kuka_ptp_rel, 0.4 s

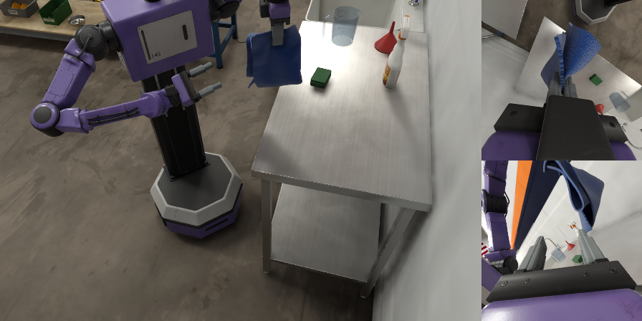R joints 50 54 111 131 27 -14 78, 391 43 1205, 17 95 24, 86 -3 -51, 60. L joints 151 14 35 62 18 -128 -46, 524 192 1357, -6 3 -100, -91 40 7, 8. Torso joints 837. Camera 1306 -314 1951, -58 27 -77, 48 88 -5

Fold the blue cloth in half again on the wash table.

L: PTP_REL {A1 1.01, A2 -3.29, A3 5.22, A4 -3.17, A5 5.45, A6 -7.63, A7 -5.45}
L: GRIP(5.5)
